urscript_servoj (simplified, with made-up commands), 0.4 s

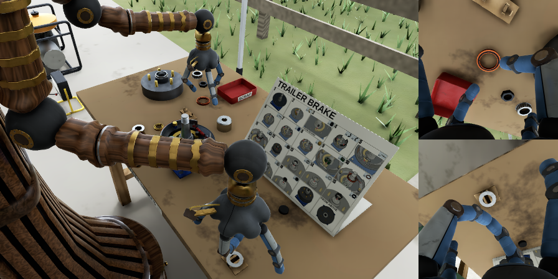R joints 45 -13 2 104 0 -92 -66, 322 -504 96, 0 0 -100, 94 33 0, 0, tips 0 -5 162, 116 0 177, 0 8 162, -115 0 177. L joints -4 23 -8 59 3 -82 -6, 688 145 75, -1 0 -100, -96 29 1, 59, tips 0 40 174, 144 0 159, 0 -38 173, -143 0 160. Torso joints 674. Base. Camera 22 -794 797, 45 60 -66, 81 -59 0
right: servoj([0.7893, -0.2227, 0.0307, 1.8237, 0.0061, -1.5994, -1.1575])
right: rq_move(255)
right: set_thumb([0.000, -0.005, 0.162])
right: set_index([0.116, 0.000, 0.177])
right: set_middle([0.000, 0.008, 0.162])
right: set_ring([-0.115, 0.000, 0.177])
left: servoj([-0.0673, 0.4021, -0.1448, 1.0304, 0.0588, -1.4332, -0.1011])
left: rq_move(178)
left: set_thumb([0.000, 0.040, 0.174])
left: set_index([0.144, 0.000, 0.159])
left: set_middle([0.000, -0.038, 0.173])
left: set_ring([-0.143, 0.000, 0.160])
set_torso([0.674])
set_base([0.000, 0.000, 0.0000])

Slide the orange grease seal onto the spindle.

right: set_thumb([0.000, 0.008, 0.150])
right: set_index([0.115, 0.000, 0.177])
right: set_middle([0.000, -0.014, 0.142])
left: servoj([-0.0734, 0.4261, -0.1441, 0.9233, 0.0625, -1.3474, -0.1026])
left: rq_move(182)
left: set_thumb([0.000, 0.041, 0.172])
left: set_index([0.146, 0.000, 0.158])
left: set_middle([0.000, -0.041, 0.172])
left: set_ring([-0.146, 0.000, 0.157])
set_base([0.000, 0.000, -0.0004])
